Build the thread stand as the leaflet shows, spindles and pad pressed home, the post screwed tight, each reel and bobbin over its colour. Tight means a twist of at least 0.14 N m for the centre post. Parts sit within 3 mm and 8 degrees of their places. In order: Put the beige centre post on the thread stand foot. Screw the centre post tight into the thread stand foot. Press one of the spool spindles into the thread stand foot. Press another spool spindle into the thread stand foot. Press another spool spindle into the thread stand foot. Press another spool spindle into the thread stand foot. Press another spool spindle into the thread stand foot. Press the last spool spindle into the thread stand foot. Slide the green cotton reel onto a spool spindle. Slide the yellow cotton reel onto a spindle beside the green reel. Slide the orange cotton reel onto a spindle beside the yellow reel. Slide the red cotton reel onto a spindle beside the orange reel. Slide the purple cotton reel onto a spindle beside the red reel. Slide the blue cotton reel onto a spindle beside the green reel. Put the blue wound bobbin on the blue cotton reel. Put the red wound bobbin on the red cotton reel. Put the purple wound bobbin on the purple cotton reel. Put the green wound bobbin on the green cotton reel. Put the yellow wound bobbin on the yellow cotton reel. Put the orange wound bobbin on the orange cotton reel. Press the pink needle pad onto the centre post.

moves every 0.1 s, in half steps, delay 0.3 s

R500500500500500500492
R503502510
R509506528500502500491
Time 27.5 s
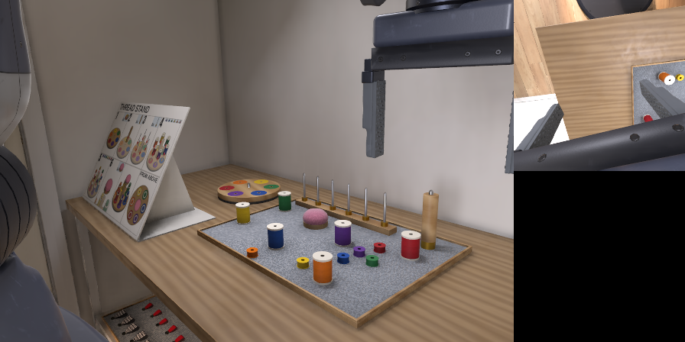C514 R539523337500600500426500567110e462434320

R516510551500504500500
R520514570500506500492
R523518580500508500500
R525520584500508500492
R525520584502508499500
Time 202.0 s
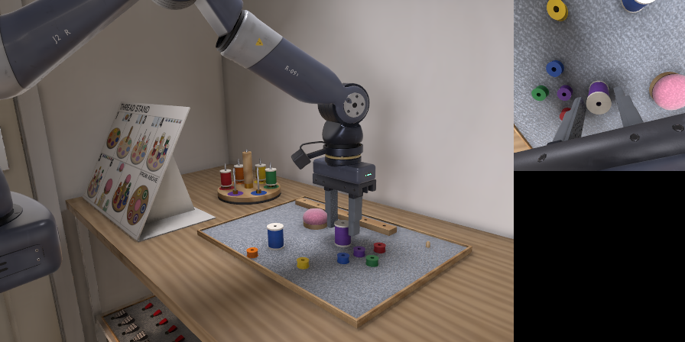C514 R535574421500600500441500581041e472464400

hold
R498498499500500500495
hold
hold
hold
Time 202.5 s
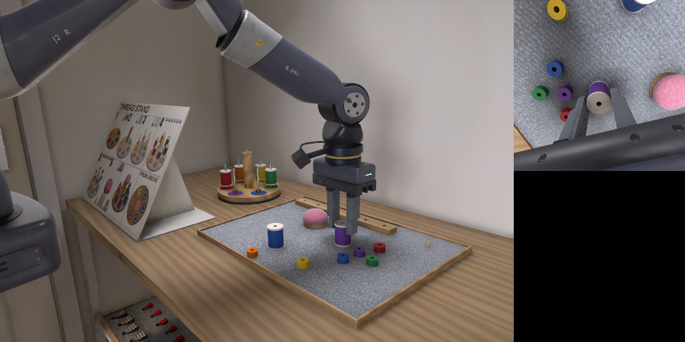C514 R535574421500600500441500581031e472464400

R498498499500500500495
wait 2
R498492499
R496484502
R491474509
R485470517500498500500
R475468531500496500500
R463472545500494500500
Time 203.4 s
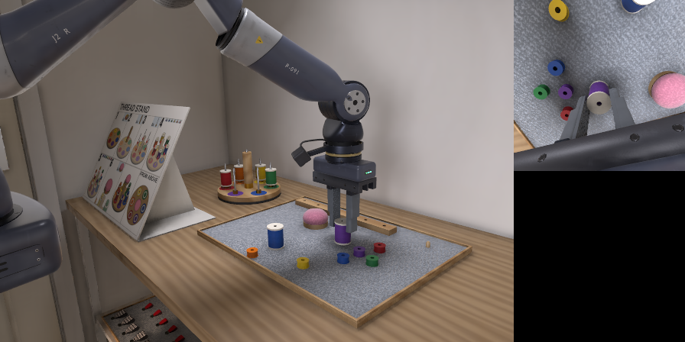C514 R535573421500600500441500581030e471463400

R456472557500492500500
R451472564500490500500
R449472570500490500500
R447474570500492500500
R448476568502492501500
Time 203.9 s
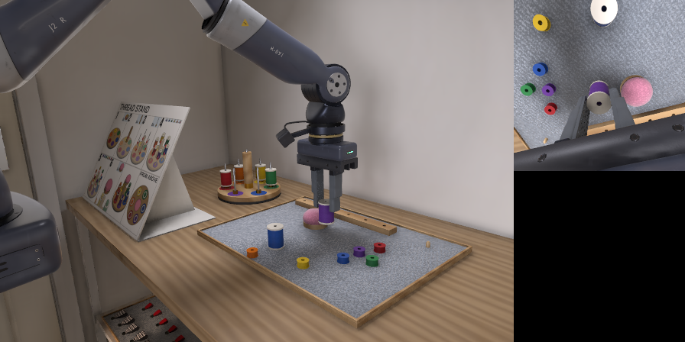C514 R529566429500600500439500579030e466456405

R446478567502490501500
R447476570500490500500
R447478570500490500500
R447478570502490501500
R447480570502492501500
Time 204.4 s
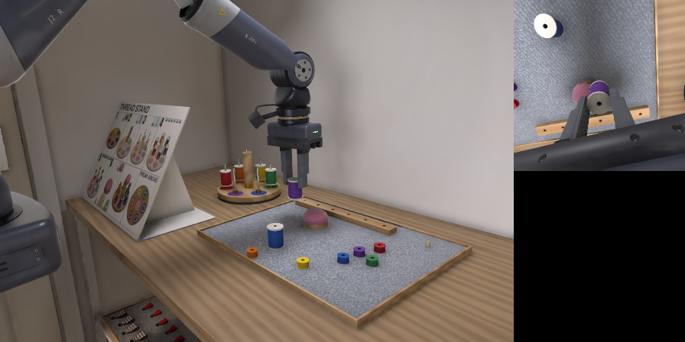C514 R515559450500600500431500573030e457450414

R447480570500492500500
R448482568500490500500
R449482570500490500500
R451486568500492500500
R449488567502492501500
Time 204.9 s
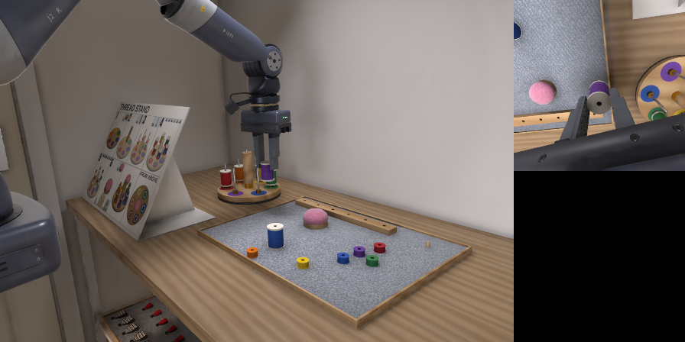C514 R501554469500600500425500567030e448448423

R453490562502492501500
R460490555500492500500
R465494549500492500500
R469500539
R476506530503496500500
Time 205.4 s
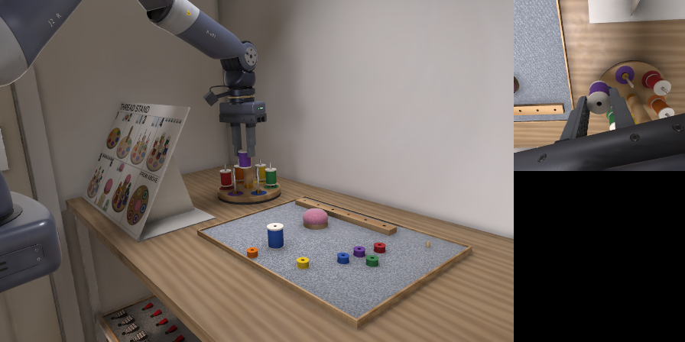C514 R488550488500600500420500560030e441449432

R487510515
R495514504
R498510499
hold
hold
